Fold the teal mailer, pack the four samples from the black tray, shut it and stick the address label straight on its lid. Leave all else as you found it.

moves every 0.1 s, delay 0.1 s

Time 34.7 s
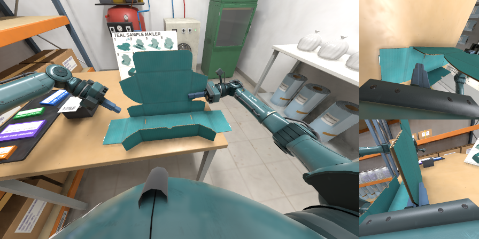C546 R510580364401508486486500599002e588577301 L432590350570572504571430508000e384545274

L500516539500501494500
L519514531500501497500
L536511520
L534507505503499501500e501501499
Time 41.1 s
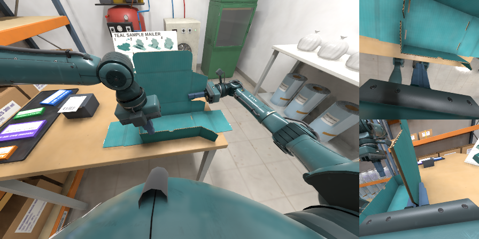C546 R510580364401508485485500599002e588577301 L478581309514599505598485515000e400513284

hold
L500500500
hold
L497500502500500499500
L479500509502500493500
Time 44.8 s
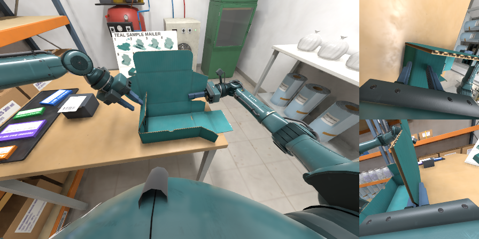C546 R510580364401508485485500599002e588577301 L459578342543588522588454511044e387519275

L506512503505497516517
L505514503505497515500
L505515502505497515505
L505517501505497515500
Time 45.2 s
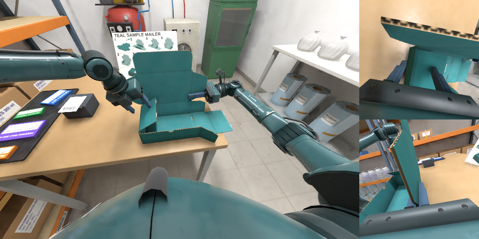C546 R510581364402509485485500599002e588577302 L461583343521593530596474513066e396513281

L505517501505498513496
L504518500504498511500e522492512
L502519499503498510490
L498518498501498509500
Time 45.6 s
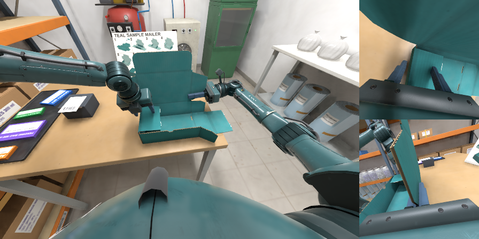C546 R510580364402509485485500599002e588576302 L463590343503593537598491515058e405510286

L495516498499499507484
L494512501
L494507503499500502479
L494505504
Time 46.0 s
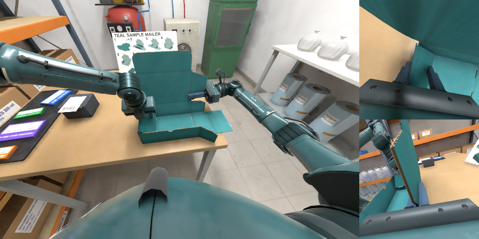C546 R510580364402509485485500599002e588576301 L462595343495593537599499516040e407511288

L496507502500500500490
L498513501500500500500
L500518500
L500518500
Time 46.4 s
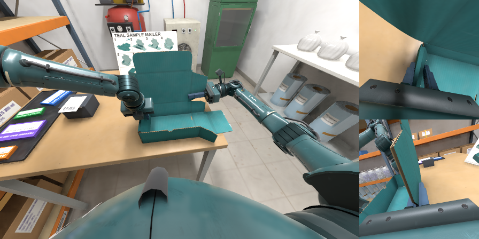C546 R510580364402509485485500599002e588577302 L460598344494593537599499516024e407513289

L500518500
L499514500499499500497
hold
hold
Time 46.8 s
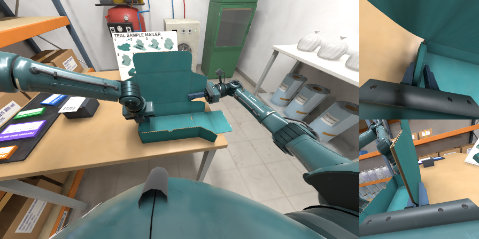C546 R510581364402509485485500599002e588577302 L460601344495592538599499517024e407515290

L499508500499500501500
L499508500499500501490
L497509499499500501490
L496509499499500501490
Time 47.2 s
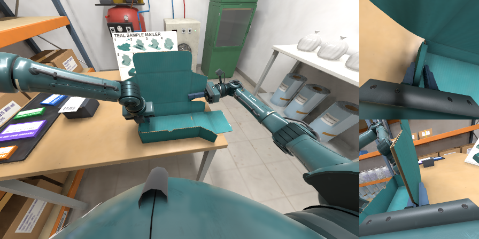C546 R510580364402509485485500599002e588577302 L460601344495592538599498517022e407515290

R500504499 L496510499498500502490
L496510499498500502490
R500503499 L497512499
L499513499499499501495
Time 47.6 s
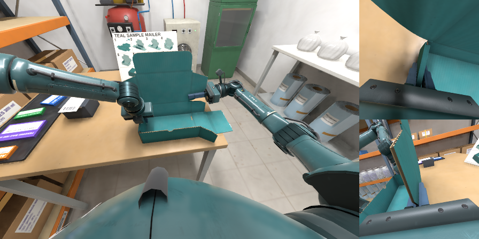C546 R510580364401509485485500599002e588577301 L459601344495592538599499516013e406515289

L499516500
L500517500
L500517500e499515504
L500515500e497516503
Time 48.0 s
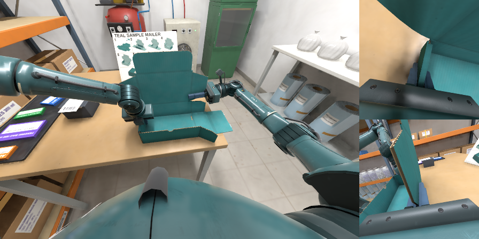C546 R510580364401509485485500599002e588577301 L459604344494592538599500516010e406516290

L500513500
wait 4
L500512500
hold
hold
hold
L500506501499500500495
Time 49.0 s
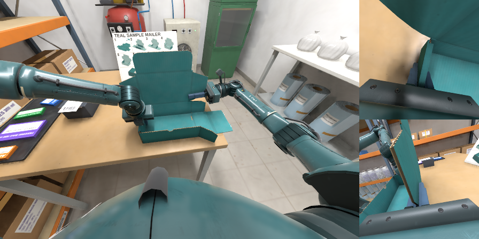C546 R510580364401509485485500599002e588577301 L459604344494593538599500516010e405519290

R499503499499500500514 L500502502499501500495
L500500502500501500495
hold
hold
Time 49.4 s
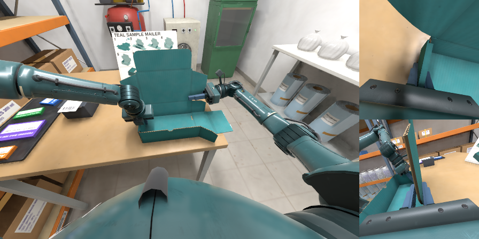C546 R510581363401509485485501599016e589577300 L459604344495593537599500515009e405519289

R503499501
R518499504
R534498506 L499500500500500500500
R542496507
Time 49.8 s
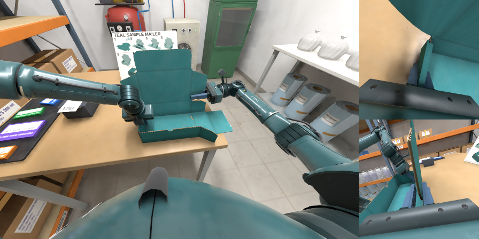C546 R517580364401509485485501599016e591576300 L459604344495593537599500515009e405519289

R540496507501499500500 L500500500
R539501508507498498500
R537507509515498495484
R527515511523496492500
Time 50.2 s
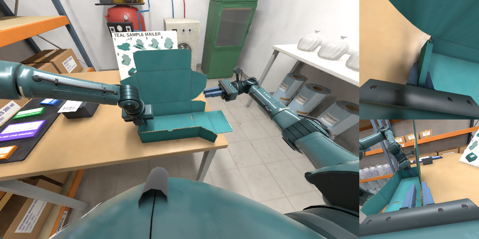C546 R533581368402513485483491598013e593571301 L459604344495593537599500515009e405519289

R514521513529493490500
R502522512532491489500
R497520508533489489500
R493517505533488489500
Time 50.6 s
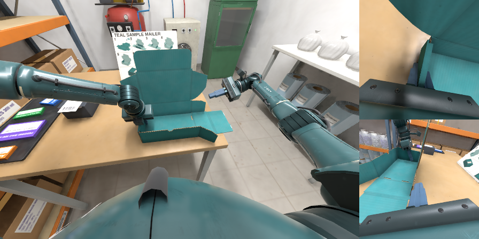C546 R537589372407534484468454583000e589566306 L459604344495593537599500515009e405519289

R490514504532486489500
R486513502530484489500
R482512500529483489500
R481511498528482489500
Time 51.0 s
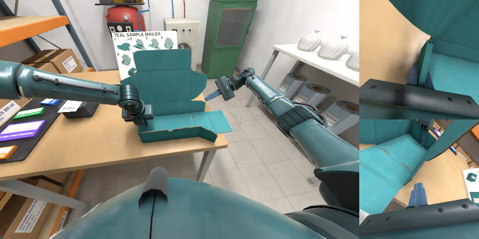C546 R532594373417553484447432551000e588565308 L459604344495593537599500515009e405519289

R483510496527482490500
R493506488522489493500
R503504477518497497500
R507501472518501498500
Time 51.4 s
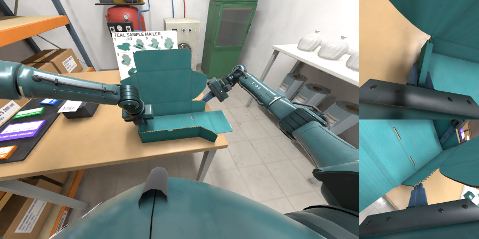C546 R528598369427568492432428512000e595567303 L459604344495593537599500515009e405519289

R502500472521501496500
R496500474523499493500
R491500476523498490500
R486500479521498486500
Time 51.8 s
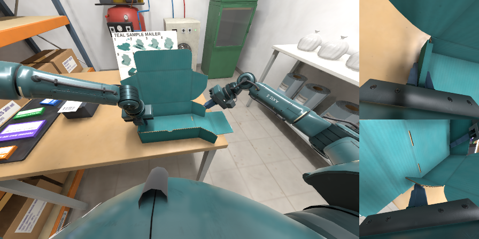C546 R527598358434574516425435489000e609568291 L459604343495593537599500513009e404519289

R481500481519500484500
R476500484517502482500
R470500488514504481500
R465499497512506480500
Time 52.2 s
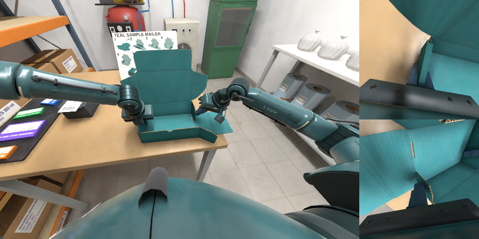C546 R519598352452581534412457478000e608566292 L459604344495593537599500514009e404519289

R462498508509506481500
R466497514505505484500
R476499516502503490500
R492495508500500497500
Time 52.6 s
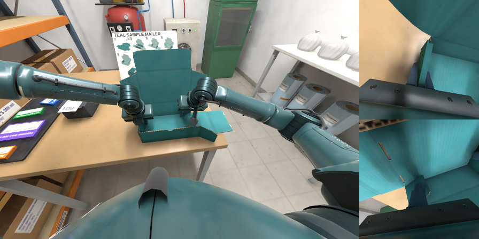C546 R505597355476585546403482481000e590567305 L459604344495593537599500515009e405519289

R510485493499498504500
R523474483498498509500
R529468484497497512500
R526472482494497507500
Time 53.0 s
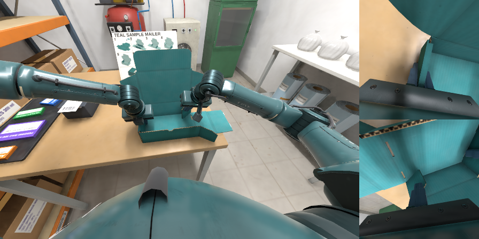C546 R511588351467584543406473479000e597564303 L459604344495593537599500515009e405519289

R518485470489499494500
R512495458486501483500
R511499453484502478500
R514499452484502478500e483478517
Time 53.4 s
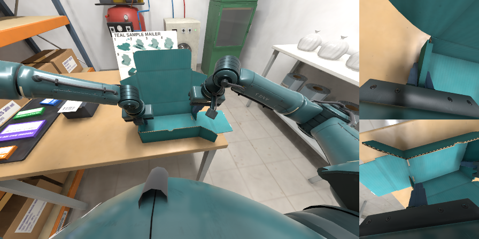C546 R518584336482594528402486484000e596558305 L459604344495593537599500515009e405519289

R515498451484501478500e486470516
R515496456485501480500e486469514
R512496467488501484500e487475511
R508497479492501489500e491482507
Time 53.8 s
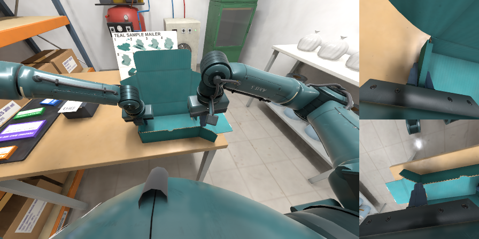C546 R523582319509599509402510486000e591547311 L459604344495593537599500515009e405519289

R503499490e496491503
hold
hold
hold
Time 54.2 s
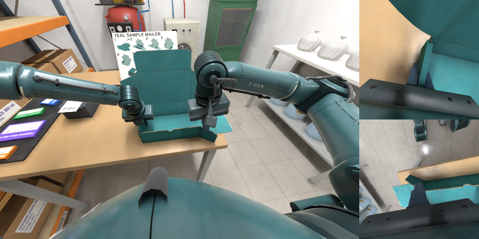C546 R524582316513599506402514486000e590545312 L459605344495593537599500515009e405519289

R500500500
R501502500
R503519497e507498497
R507539493e514496493
R508550493e512504493
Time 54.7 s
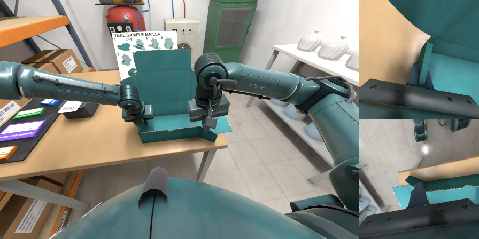C546 R525587316513599506402514486000e592544310 L459604344495593537599500515009e405518289

R507549496500501501500
R514532510501500506500
R524511527503499513500
R520498540504499519500
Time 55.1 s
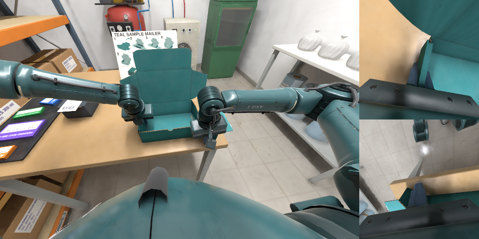C546 R530603317508599507401509486000e603547303 L459604344495593537599499515009e405518289

R507493546502500521500
R488489545499499520500
R474487539495499516500
R461490525491499510500
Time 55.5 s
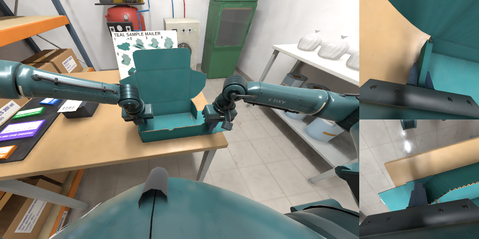C546 R530600335480598507403481485000e607548299 L459604344494593537599500516009e405519289

R454494510487499503500
R452501491485498498500
R456505477485498496500e458502523
R470506473489498496500
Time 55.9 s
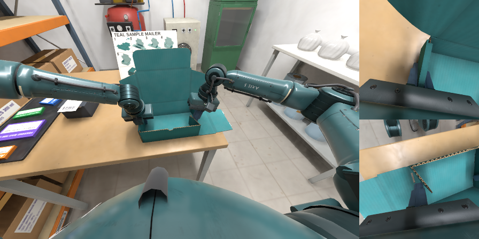C546 R512599337477596487404475487000e590550311 L459604344495593537599500515009e405518289

R485503479495499497500
R502496499500500500500
R512487520503501504500
R517475526505501504500
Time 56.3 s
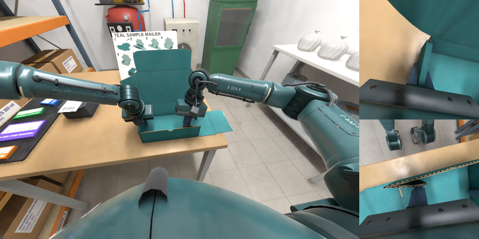C546 R507599332479596481404477488000e588549312 L459604344495593537599500514009e405519289

R516467518506501502500
R509462509504501501500
R503461503
R499474500
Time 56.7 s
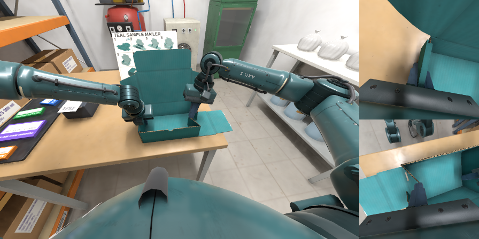C546 R513585339475596488404474488000e591543311 L459604344495593537599500515009e405519289

R499489500
hold
hold
hold
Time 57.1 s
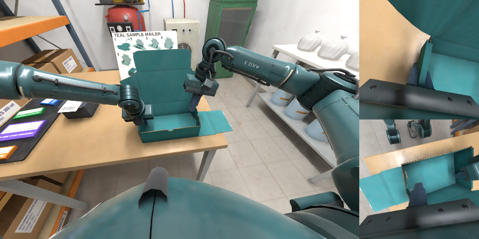C546 R512580339475596488404474488000e591542311 L459604344495593537599500515009e405519289

hold
R518501509504505507500
R537502519508510514500
R549502524509512517500
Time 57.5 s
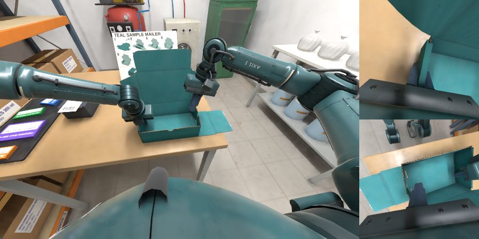C546 R517581341469595492406469491000e601544306 L459604344495593537599500515009e405519289

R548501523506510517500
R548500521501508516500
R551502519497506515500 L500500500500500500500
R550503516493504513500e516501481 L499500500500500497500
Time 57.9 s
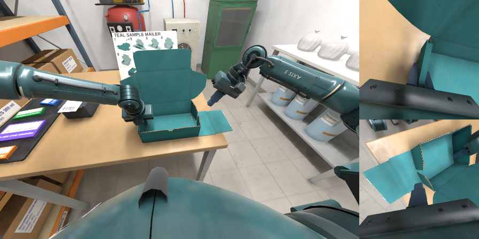C546 R535581350449586503414449500000e613547294 L459604344495593537599500515009e405519289

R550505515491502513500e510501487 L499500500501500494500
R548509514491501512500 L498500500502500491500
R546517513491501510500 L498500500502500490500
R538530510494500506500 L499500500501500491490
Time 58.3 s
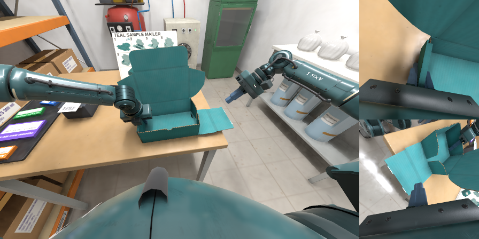C546 R555583356434575497425434510000e618548288 L458604344501592538599492515011e401520287

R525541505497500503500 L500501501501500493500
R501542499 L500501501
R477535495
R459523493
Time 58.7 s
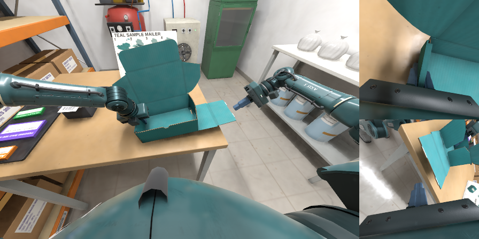C546 R564599358429570492430430514000e616555289 L458604344510591539597483515009e396522284

R456511494501499499500 L500501500
R463488496507494500500 L500501500500500503500
R472467497512488501500 L501501500500500506500
R475456497513488502500e500486505 L501501500499500509500
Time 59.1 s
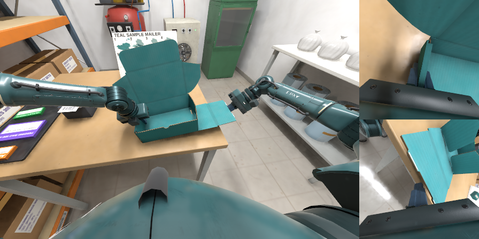C546 R548600356430571493429430506000e614555290 L458604344508592539598485515009e398521285

R472458494510490501500 L501501501499500510500
R467461492506494501500 L501501501499500509500
R461466492 L501501501499500508500
R456473494
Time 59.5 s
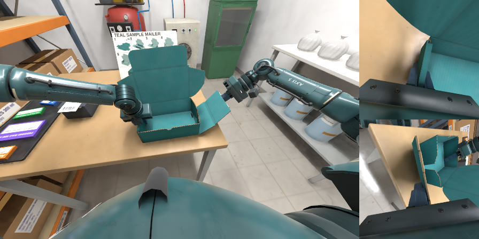C546 R536583353430571493430429488000e612551294 L459604344498593537599496514009e403520289

R457481495500500499514
R470492497503500494513
R484501498505501488524
R491505499507502485500
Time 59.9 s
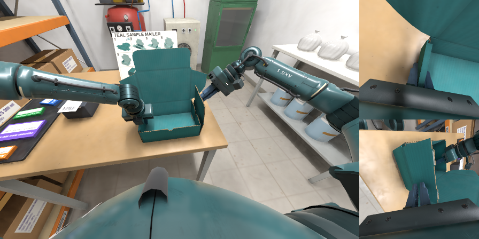C546 R521577352434575495426434486012e607548300 L459604344495593537599499515009e404519289

R491506499509503484526
R491507499509503484500
R492508500509503485520 L500501500
R492510500509503486500
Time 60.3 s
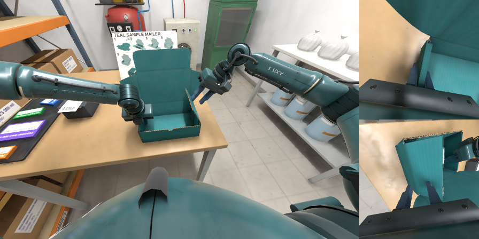C546 R518579351450587506414452483039e604545303 L459604344495593537599500515009e404519289

R493512499509503487517
R495514499509503487500e487493509
R495515500510502487506e487493509
R495516500510502488500 Le503498501
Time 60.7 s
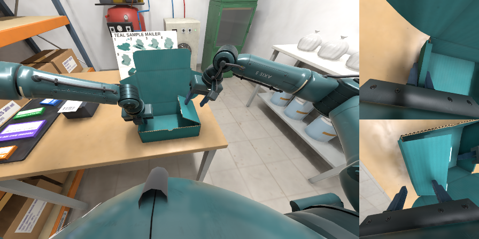C546 R515584351471593522405475482065e597542308 L459604344495593537599500515009e404520289

R495518499509503489496
R497518499507502490500
R499519499506502492490
R502518499504501493500
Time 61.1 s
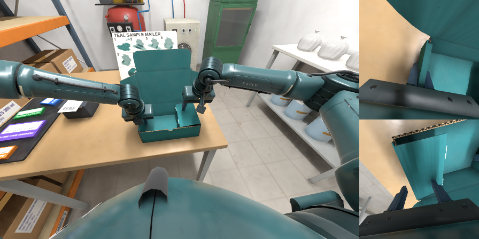C546 R513591351486593534402492483057e592542311 L459604344495593537599500515009e405519289

R506518500501501493484
R506513503
R505508505499501498479
R504505504
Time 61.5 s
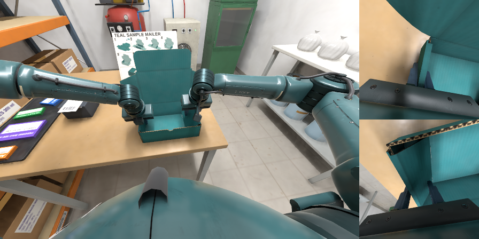C546 R515596351493593537401499484035e591543311 L459604344495593537599500515009e405519289

R503507502500500499491
R502512502500500500493
R501518502500500500500
R502521501
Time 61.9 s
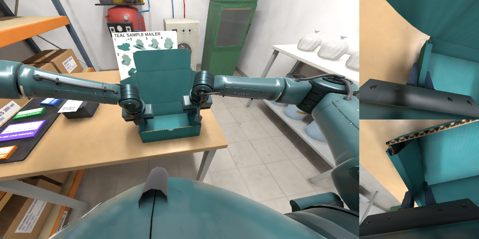C546 R515598353493593537401499485022e591545311 L459604344495593537599500515009e405519290

R503521500499500499485
R505517500
R507517500
R506517500
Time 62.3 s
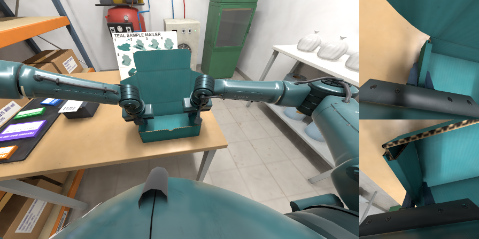C546 R517601353493592538401499485011e592546311 L459604344494593537599500515009e405519290

hold
R503514500
R503516500
R503519499
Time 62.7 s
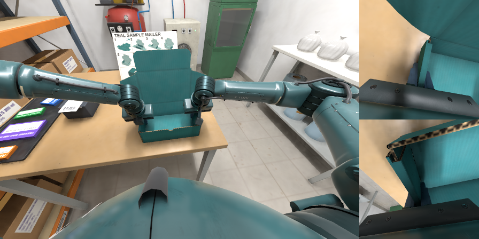C546 R517602353494592538401499485009e592546311 L459604344495593537599500515009e405519290

R503522499
R503522499
R502519500
R502517500
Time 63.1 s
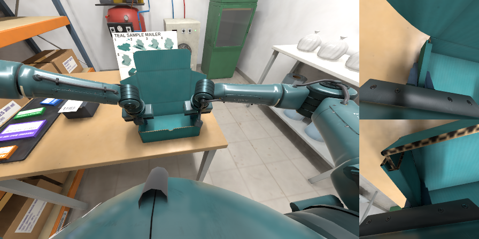C546 R517604353494592538401500485009e592547311 L459604344495593537599500515009e405519290

hold
hold
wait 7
R502508499499500500495 L501501500
R502503499500500500500 L501501499
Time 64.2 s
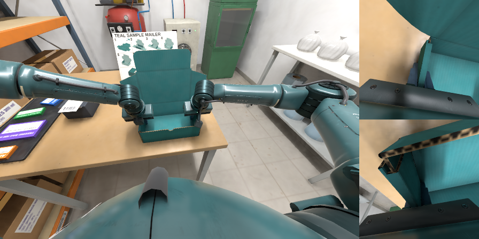C546 R517605353494592538401500485009e592547311 L459604344495593537599500515009e405519290

R501501499
R501500499 L500500499
R500494500 L500494499
R500486501 L500486499
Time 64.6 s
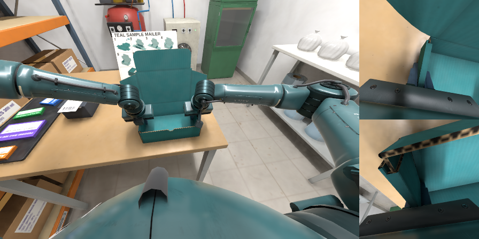C546 R517604352494592538401499485008e592547310 L459603343495593537599500515009e405518289

R500477502 L500477501
R500474502 L500474502
R500478502 L500478502
R501484502 L500484501
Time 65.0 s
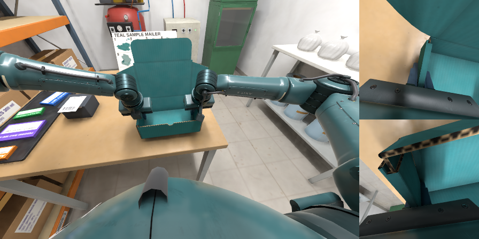C546 R517594353494592538401500485008e593542310 L459594344495593537599500515009e403514287

R501492502 L500492501
L500497500
hold
hold
B500502499
